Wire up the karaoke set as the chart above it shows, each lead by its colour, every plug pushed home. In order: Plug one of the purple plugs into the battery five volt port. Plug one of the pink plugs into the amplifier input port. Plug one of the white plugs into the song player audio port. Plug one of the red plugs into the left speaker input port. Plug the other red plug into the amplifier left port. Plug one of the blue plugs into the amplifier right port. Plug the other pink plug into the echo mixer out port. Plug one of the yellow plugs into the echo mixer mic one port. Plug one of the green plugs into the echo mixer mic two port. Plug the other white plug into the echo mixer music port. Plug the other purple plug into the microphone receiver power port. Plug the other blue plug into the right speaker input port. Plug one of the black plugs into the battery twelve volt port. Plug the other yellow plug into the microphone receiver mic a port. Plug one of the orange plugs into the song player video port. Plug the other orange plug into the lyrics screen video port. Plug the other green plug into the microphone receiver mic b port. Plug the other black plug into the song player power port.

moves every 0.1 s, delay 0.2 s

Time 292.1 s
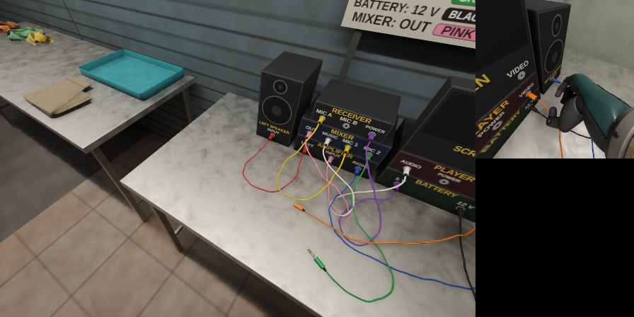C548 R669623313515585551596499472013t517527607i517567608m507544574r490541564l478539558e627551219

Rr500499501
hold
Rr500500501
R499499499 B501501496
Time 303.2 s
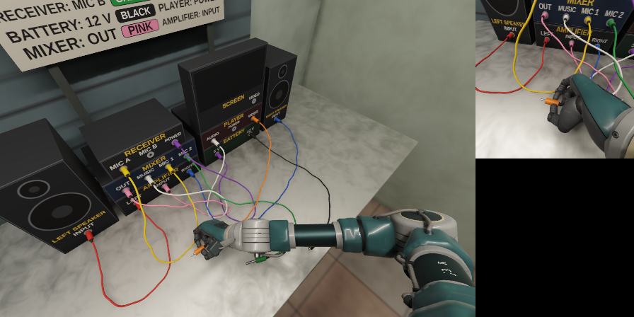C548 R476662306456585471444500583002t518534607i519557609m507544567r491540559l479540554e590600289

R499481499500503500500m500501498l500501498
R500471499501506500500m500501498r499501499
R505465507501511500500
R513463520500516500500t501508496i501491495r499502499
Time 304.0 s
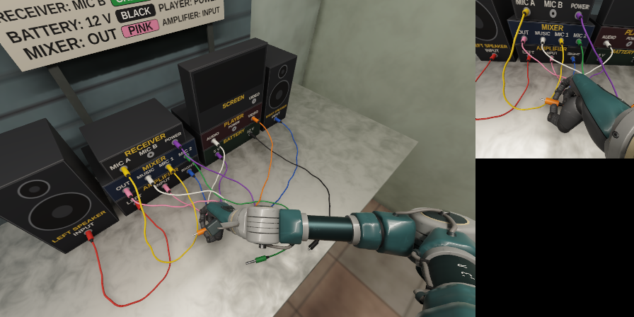C548 R484642318450585484469500595002t518534607i519557609m507545563r490543556l478542551e597594287

R535479551500518500500
R532480551500519500500t501507496
R531480550500519499500
R533480550501518499500
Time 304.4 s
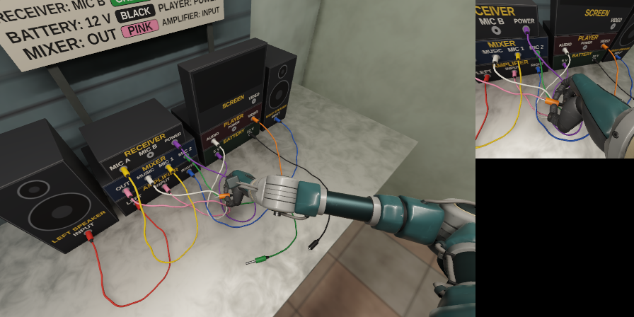C548 R499633341447585498496500600002t518534606i519557609m507545563r490543556l478542551e602587287

R533480550501518499500
R532480548500519499500
R531479548500519500500t500508496i501491495
R531481549500518500500
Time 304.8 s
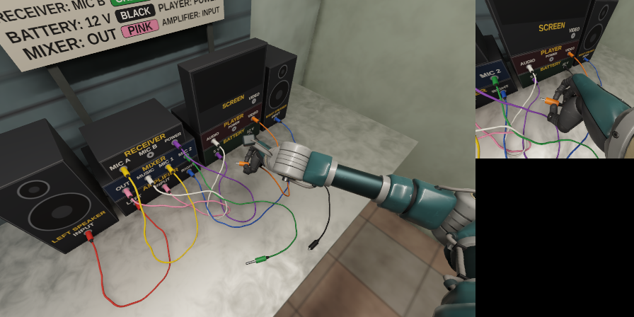C548 R513625363449585513524500597002t518534606i519557609m507545563r490543556l478542551e602582290

R531482551501518499500t501510495i502490494
R532482552501519499500t501508496i502491495
R527484553500519499500t501510495i502490494
R517489553500519499500t501511494i502488493
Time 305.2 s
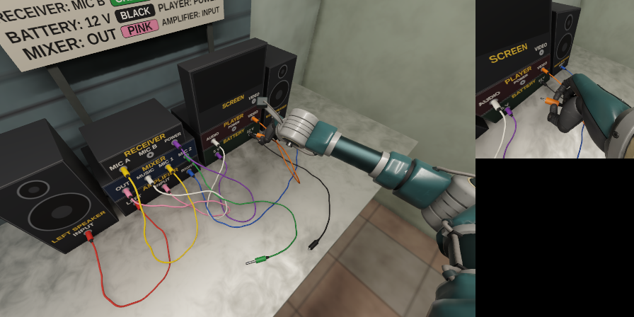C548 R528617386455585526549500587002t518534606i519557609m507545563r490543556l478542551e597579296

R502496548501517499500t501513493i502487492
R489502539501513499500t501514492i502486490
R483505528501509499500t502516491i503484489
R485505518501506499500
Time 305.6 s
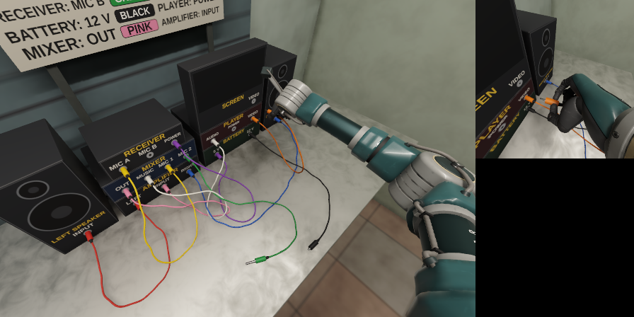C548 R534614408463586536570500571002t518534606i519557609m507545563r490543556l478542551e581577307

R490503510
R495501503501501500500t501514493i503486491
Rt501509496i502490494l500500499
R499500498t500507497i502492495
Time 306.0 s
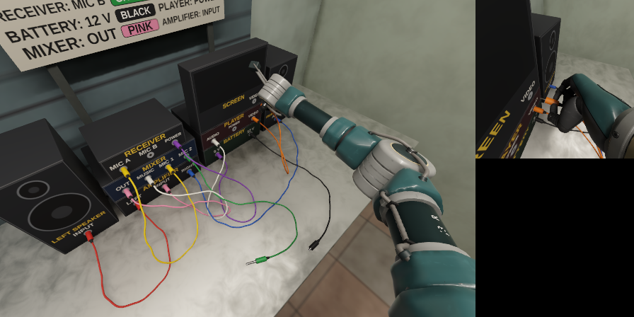C548 R529616416466586539575500566002t518534606i518557609m507545563r490543556l478542551e573577311

hold
Rl501500500
hold
R497500500500501500500
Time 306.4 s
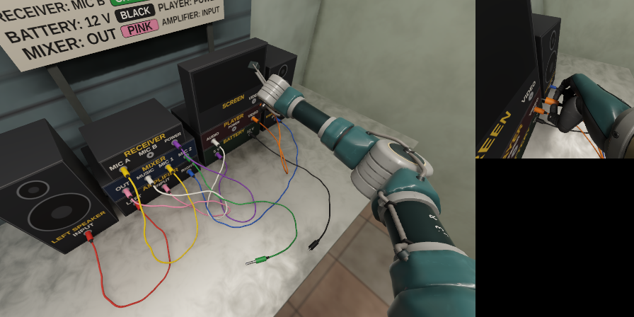C548 R529616416466585539575500566002t517534607i519557609m507545563r490543556l478542550e573577311

R494500504
R491500506500501500500
R491501506
R493501505501501500500
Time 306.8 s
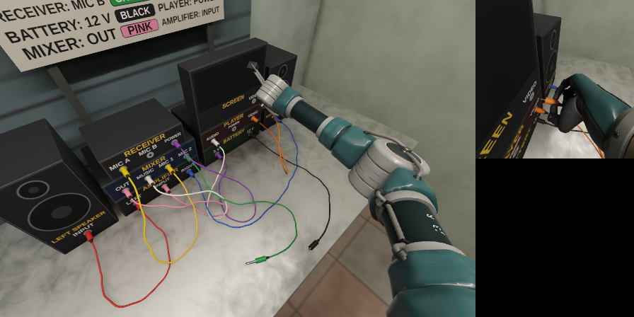C548 R527616417466585540576500565002t517534607i519557609m507545563r490543556l478542550e569577312

R496500504
R497499502
R497499501
R496499501t501509495i501490494
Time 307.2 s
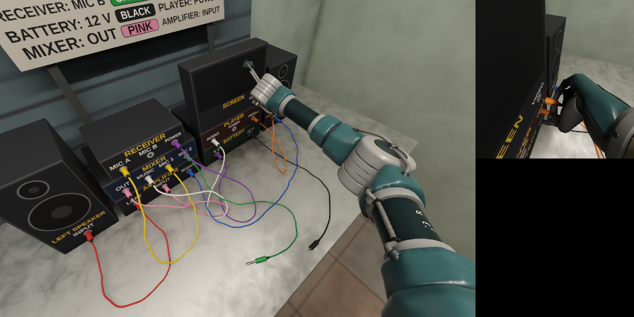C548 R525617420467585540577500564002t517534607i519557609m507545563r490543556l478542550e566577313

Rt502510495i502489493
Rt502512494i502487492
R497498500500500500500t503513493i502486491
Rt503515492i498485490
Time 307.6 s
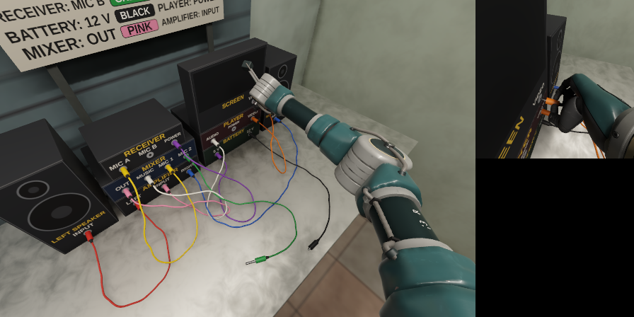C548 R525617421467585541577500564002t516534606i522557609m507545563r490543556l478542550e565577313

Rt503513493i499486491
Rt504512494i502487492
Rt504513493i503486491
Rt504515492i503485490
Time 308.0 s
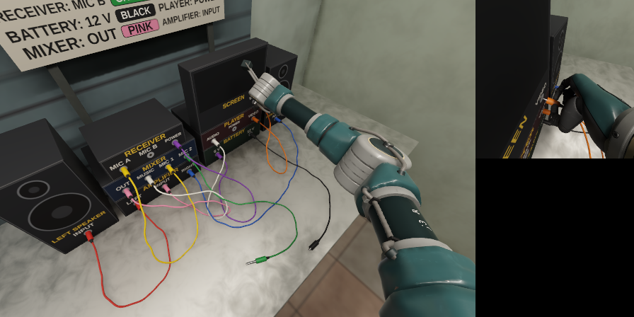C548 R524617420466585540577500564002t516534607i519557609m507545563r490543556l478542550e565577313

Rt504516491i504484489
R503499496
R507499491
R507499492t503515492i504485490
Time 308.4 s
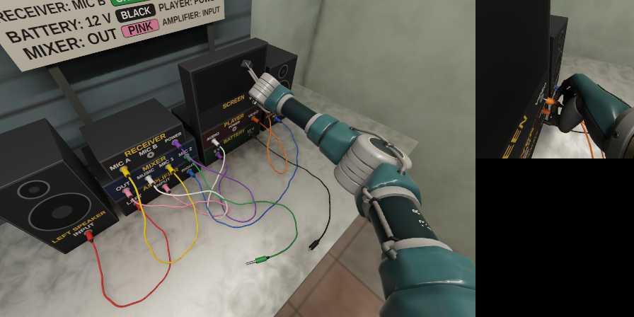C548 R524617420466585540576500564002t516534607i518557609m507545563r490543556l478542550e566577313

R502499495t502510495i503489493
Rt502507496i502492495
hold
hold
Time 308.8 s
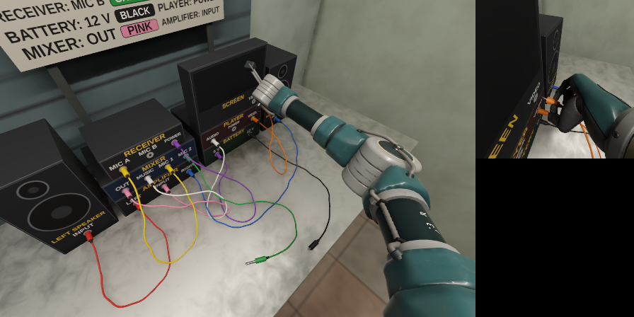C548 R527617418466585541577500564002t517534607i523556609m507545563r490543556l478542550e569577312

hold
hold
hold
hold
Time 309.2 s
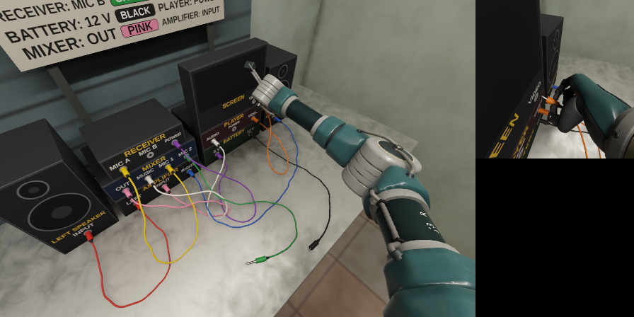C548 R527617418466585540577500564002t518534607i519557609m507545563r490543556l478542550e569577312

hold
hold
R498500500499500499500
R497500501498499498500
R497500501497498496500
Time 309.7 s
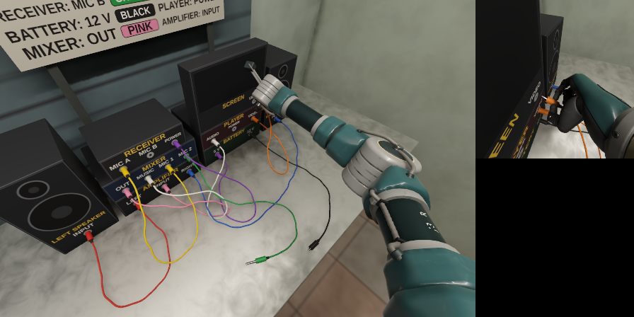C548 R526617418467586540577500564002t518534607i519557609m507545563r490543556l478542550e568577312

R497500501495497495500
R497500502495497495500
R497501502495497495500
R498500501496498496500
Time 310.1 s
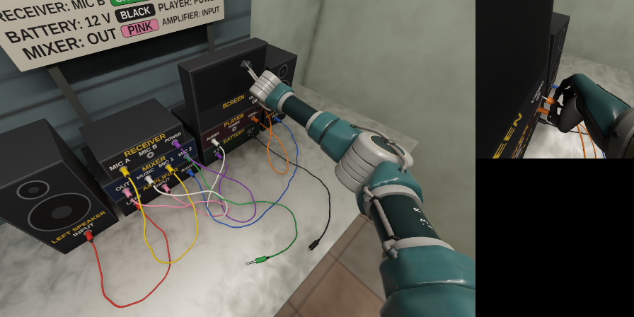C548 R526618419471590533574499567002t518534607i519557609m507545563r490543556l478542550e564575314

R498499500498499498500
R498499500
R497500501
R496499502
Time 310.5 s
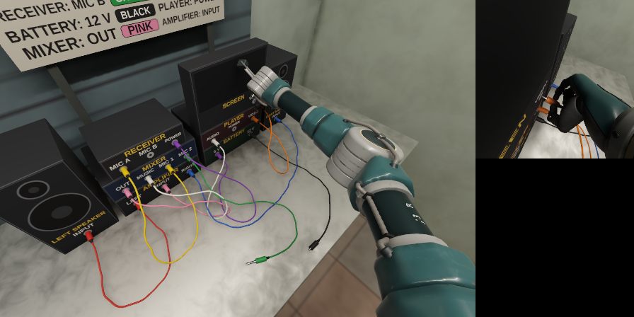C548 R525618420474592529573499569002t518534607i519557609m507545563r490543556l478542550e560573315

R495499502t501508496i501491494
Rt501510495i501490493
Rt502511494i502488492
R497498500t502513493i503487491
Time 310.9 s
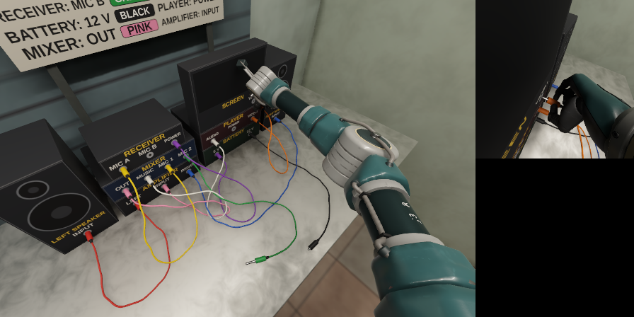C548 R525618421474592529573499569002t517534607i518557609m507545563r490543556l478542550e558573316

Rt503514492i503485490
Rt503515491i503484489
hold
R499498496
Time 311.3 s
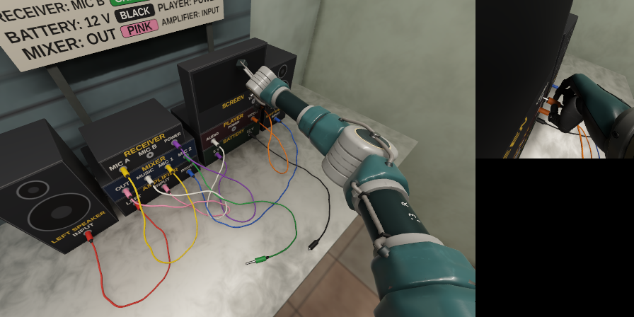C548 R525618421474592529573499568002t516534606i519557609m507545563r490543556l478542550e558573316

R502499493
R503500493
Rt502511494i503488492
Rt501507497i502492495
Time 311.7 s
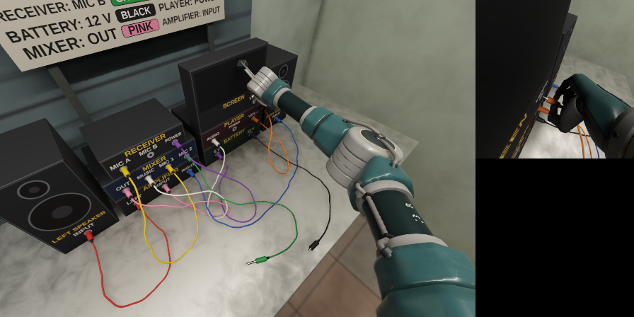C548 R526618419474592529573499569002t517534606i518557609m507545563r490543556l478542550e562574315

hold
hold
hold
R499498498
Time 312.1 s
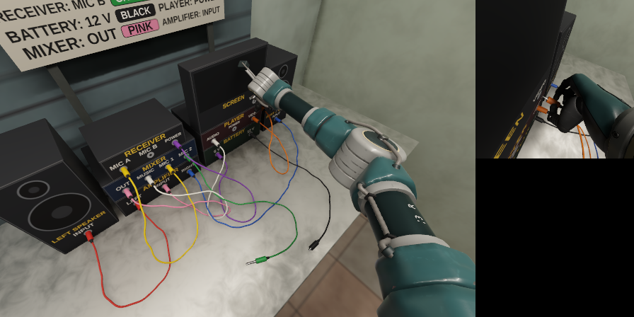C548 R526618419474592529573499569002t518534607i519557608m507545563r490543556l478542550e562574315

R500498498
hold
hold
hold
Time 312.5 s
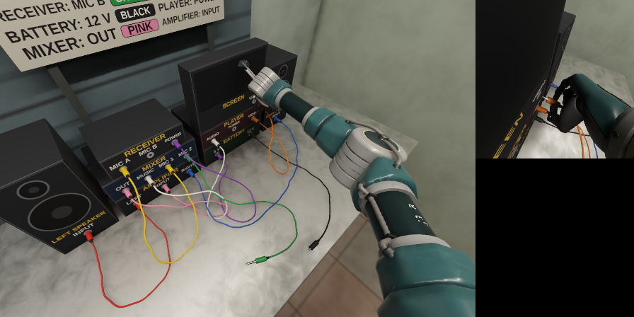C548 R526618419474592529573499569002t518534607i519557608m507545563r490543556l478542550e562574315

R500499498501499500500
R500498498502498501500
R500499499504496503500
R499499499505495504500
R499499499505494505500
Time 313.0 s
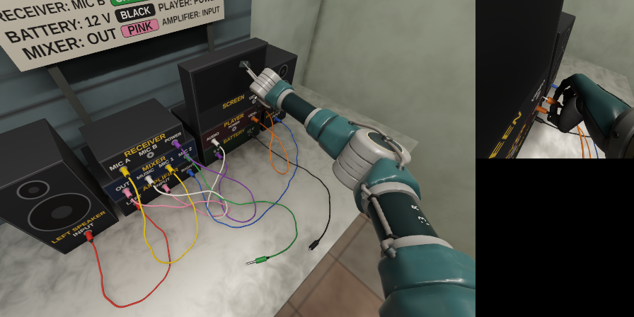C548 R526618419471590531570499571002t518534607i519557608m507545563r490543556l478542550e565575314

R499498499505495505500
R499498499504496503500
R498498500503497502500
R497499501
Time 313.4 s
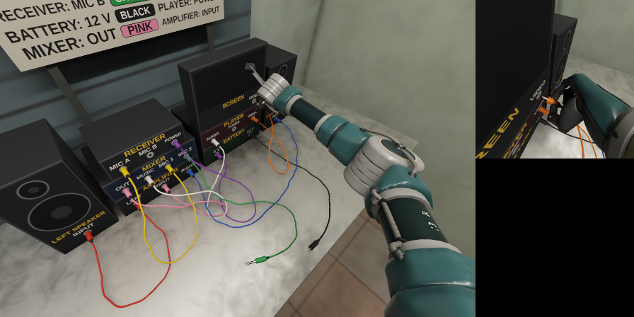C548 R526617420463586535565498576002t518534607i519557608m507545563r490543556l478542550e570577312

R497500501
R496499502
R496499501
R497499500
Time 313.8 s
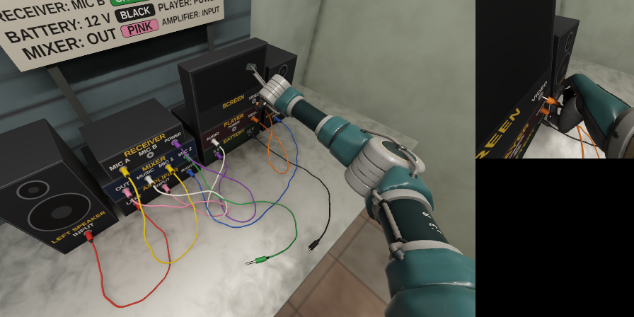C548 R525618421461585535564498577002t518534607i519557608m507545563r490543556l478542550e569577312

hold
R498498499t500507496
Rt500509496i501490495
Rt501511494i502488493
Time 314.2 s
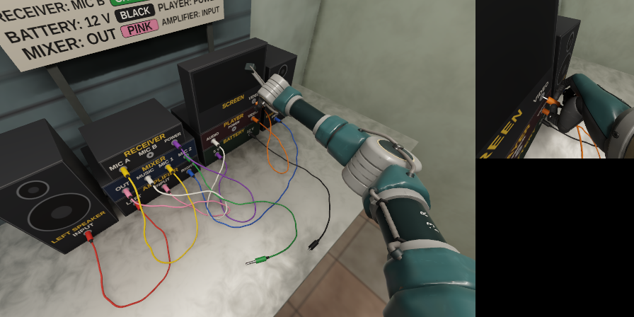C548 R525618421461585535564498577002t518534607i519557608m507545563r490543556l478542550e568577312

R500499497t501513493i502487491
R502499495500501499500t502511494i503488492
R502500494497507496500t501510495i502489493
R500501495494513494500t500507496i501492495
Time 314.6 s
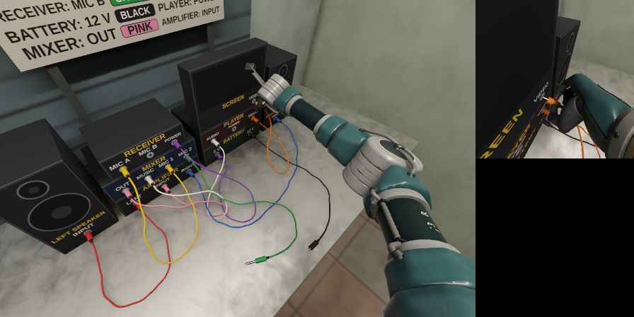C548 R525617420462585535565497576002t517534607i519557608m507545563r490543556l478542550e569577312

R496500497496510495500t501508496i502491495
R496499499t501510495i502490494
Rt501508496
R500499499499500500500t500507496i502492495
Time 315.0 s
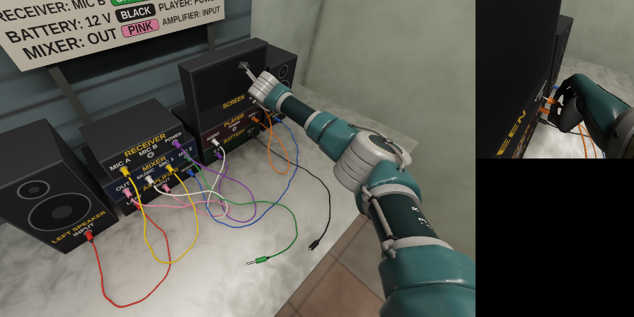C548 R525618419472589535574497568002t517534607i518557609m507545563r490543556l478542550e564575314

hold
hold
hold
hold
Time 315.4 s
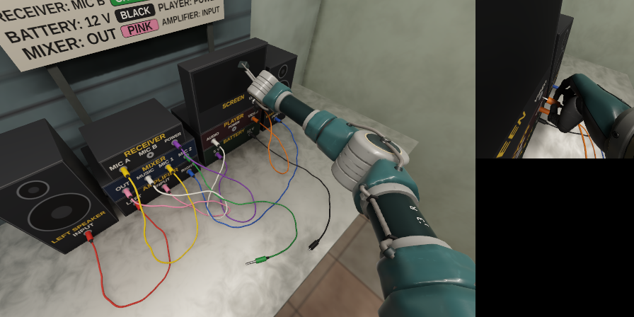C548 R525618420472590534574498568002t517534606i519557609m507545563r490543556l478542550e563575314

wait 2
R499498500
R498498501
R497499501
R497499501
R497499500
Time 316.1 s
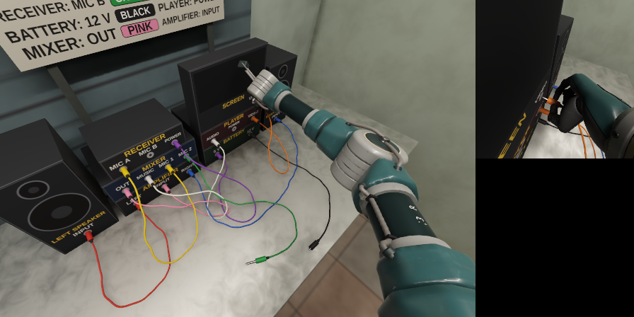C548 R525618420472590534574498568002t517534606i519557609m507545563r490543556l478542550e562574315

hold
hold
hold
R498499499502500501500t501508496i501491494
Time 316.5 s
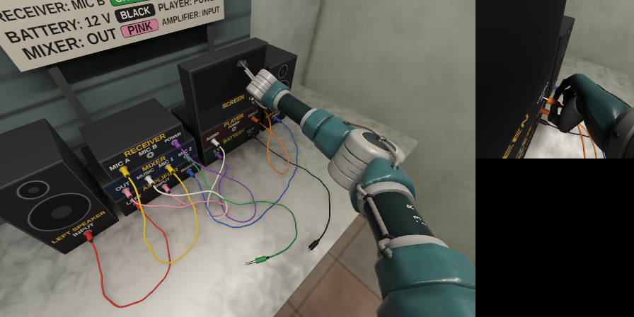C548 R524618421472590534574498568002t517534606i519557609m507545563r490543556l478542550e561574315

R497497499505500504500
R497495499505500505500t501510495i502489493
R498493499504500503500t502512494i503487492
R497494500t502514493i502485491
R496496500t503516491i503484489
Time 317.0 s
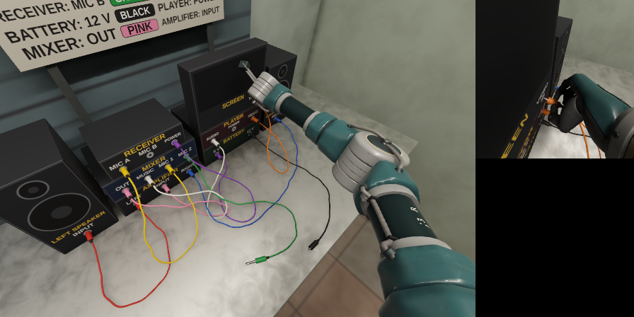C548 R524617421467586539574498567002t516534606i520557609m507545563r490543556l478542550e564576314

R496498501t503517490i504482488
R494498501t504518489i504482486
R493498501
R493498501t503518489
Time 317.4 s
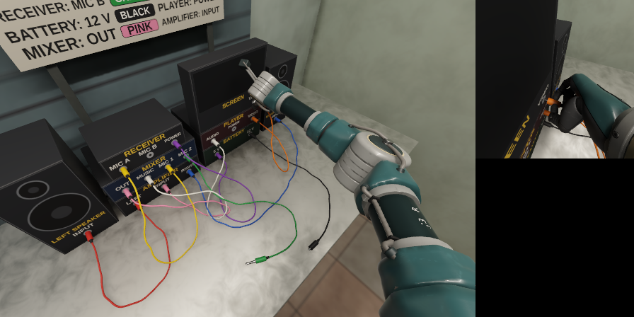C548 R523616422467586540574497567002t516534606i518557609m507545563r490543556l478542550e563575314

R492498502
R491498503
R491498503
R490498504
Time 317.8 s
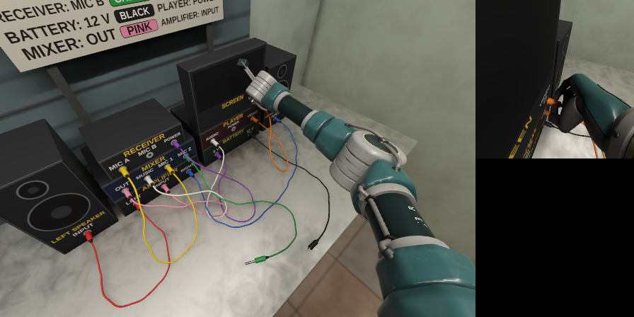C548 R522616423468586540574497567002t516534606i518557609m507545563r490543556l478542550e561575315

R490498504e491494503
R490498505e490492504
R491498504e492494502
hold
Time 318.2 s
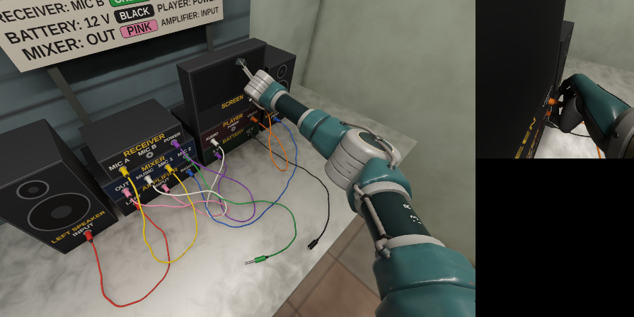C548 R521616424468586540574497567002t514535606i518557609m507545563r490543556l478542550e559573316

hold
R493499501t504514493i503485491
R494499500t501505498i501495497
R494499499t500499500i500501500
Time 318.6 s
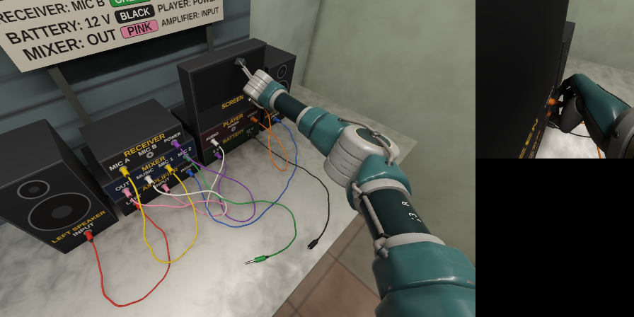C548 R520616424468586540574497567002t514535606i518557609m507545563r490543556l478542550e558573316

R495498498t500498500
R500495494500499500500t500497501i500501500
R505490490t500497500i500501499
R511484484500498500500t500494501i499505498m500500502r500499501l500499501
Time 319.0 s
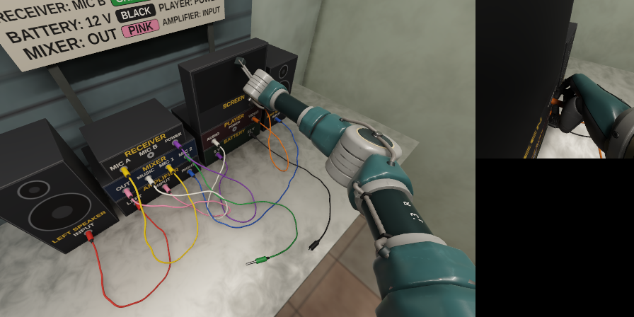C548 R521615423467586540574497567005t514533606i518561610m507545563r490543556l478542550e561573315

R516479479500496500500t502495500i499507498m500499506r500499502l501497503
R522481470499491501500t503497500i500505499m500498507r500498506l500499503
R524486460498487502500t503499500m500499507r500499504l501499506
R518498448498485501500m500500505r500499507
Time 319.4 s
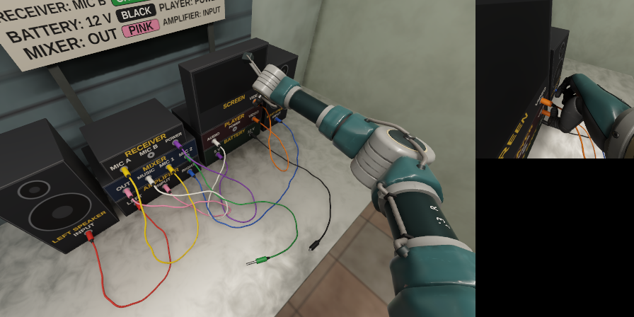C548 R527607414464585537569498572013t515527606i517567607m507544568r490541559l478540553e577571311

R509509440499484501500i500499500m499500504l500500503
R500518438499484501500r500499503l500500502
R497521439500485500500m500500501r500500501
R496523439500485500500r500500501
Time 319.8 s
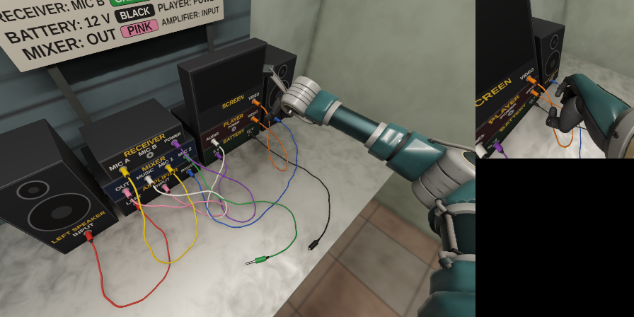C548 R532610391455585527551499586013t517527606i518567607m506543574r490540565l478540558e598573297

R497523438499485500500l500499501
R497523437499485500500
R496523438499485500500l501500501
R497524439499486501500
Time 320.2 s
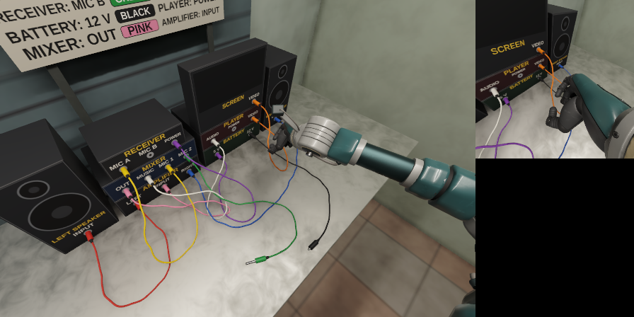C548 R530619364451585518532499595013t517527606i518566607m506543574r490540566l478539559e612575281

R498524441500486501500
R497524440500485500500
R496523439499485500500
R496522440499486500500
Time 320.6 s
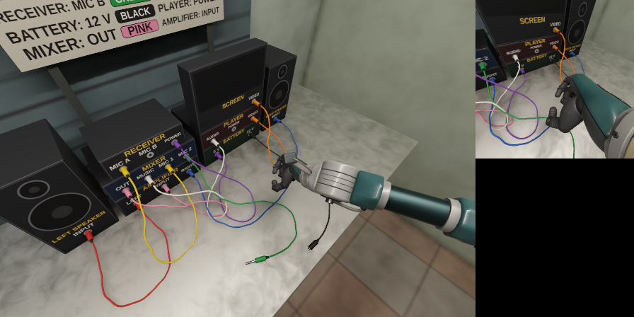C548 R529630338448585507511499599013t517527606i518566607m506543574r490540566l479539560e620574267

R498522443500486500500
R498520454500488501500
R498517465499490501500
R498515471499491500500
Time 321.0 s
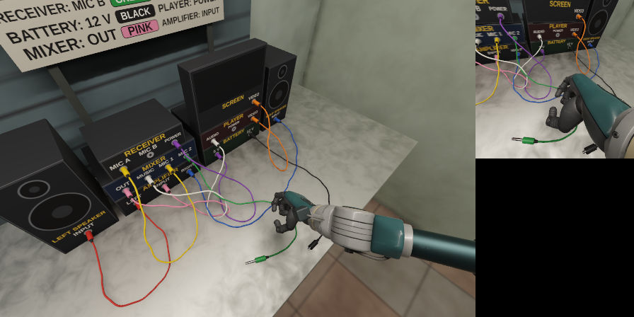C548 R528639315447585496491499600013t517527606i518566607m506543574r490540566l479539560e624571256

R498518474500491500500
R498523475500490500500e501510486
R498523482500490500500e499511492
R499518492500493500500e498509497
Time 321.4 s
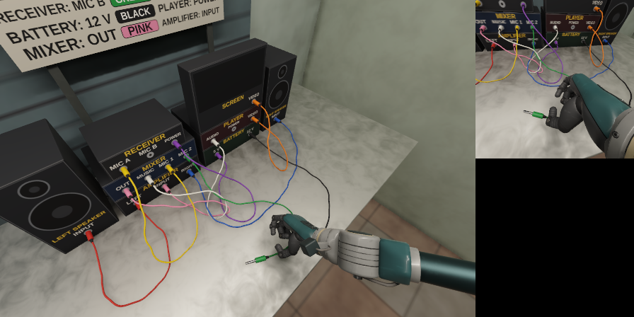C548 R528647303448585488477500597013t517527606i518566607m506543574r490540566l479539560e625573251

R499511499500496500500e499505500
Re500501500
hold
hold
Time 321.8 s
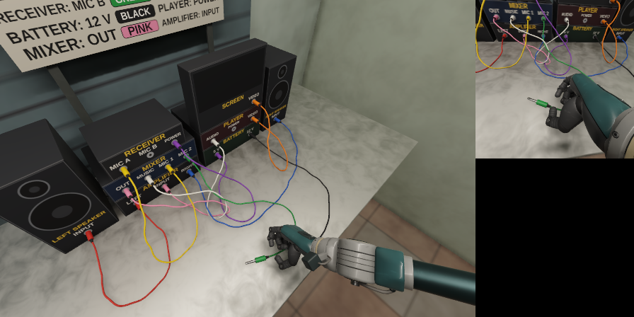C548 R528653301449585484470499595013t517527606i518566607m506543574r490540566l479539560e624576250

R500500499
hold
R498501499
R494504499
R490508498500501500500
R486513497500502500500e493525494
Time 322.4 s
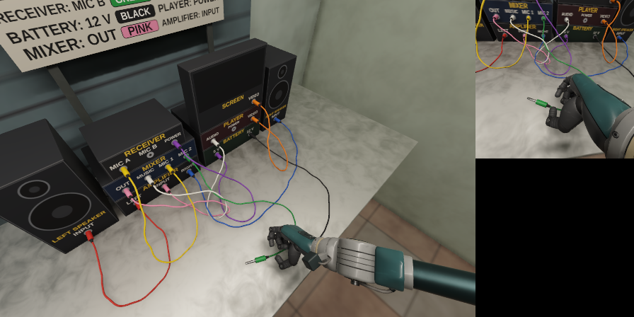C548 R528653301449585485470499595013t517527606i518566607m506543574r490540566l479539560e624577251

R485517496500503499500e491532488
R488518496e490529488
R492515497500501500500e492521488
R495510499e495513491
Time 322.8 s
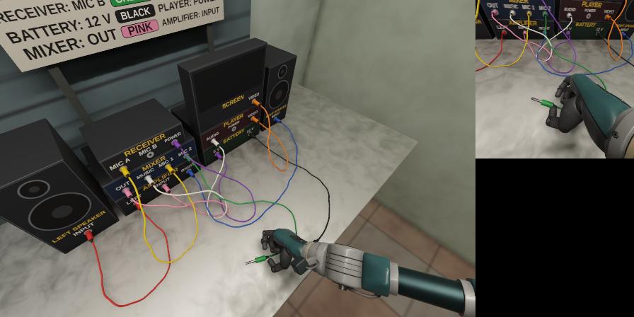C548 R522659300449585486473500596013t517527606i518566607m506543574r490540566l479539560e620589247

R498505500
R499501500
R499500499
hold
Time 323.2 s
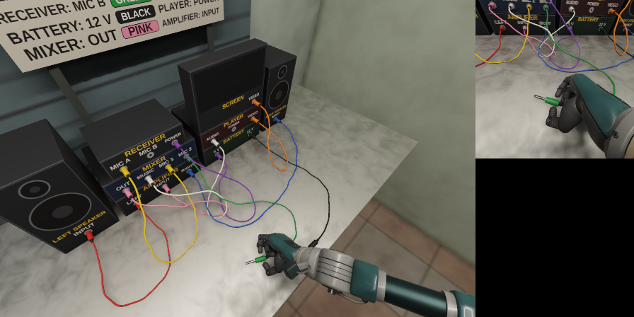C548 R521663300448584486473500596013t517527606i518566607m506543574r490540566l479539560e619593245

hold
hold
hold
R498501500
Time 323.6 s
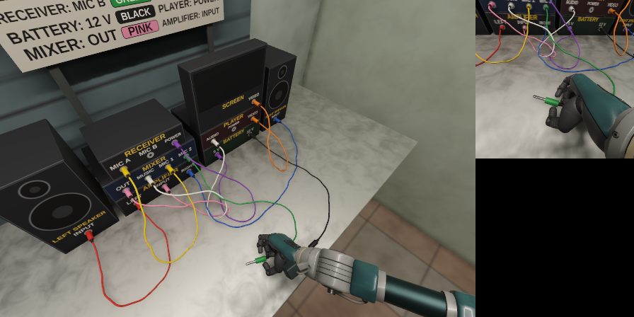C548 R521663300449585486473500596013t517527606i518566607m506543574r490540566l479539560e619593245

hold
hold
Rt500501501
Rt500505501i500496501
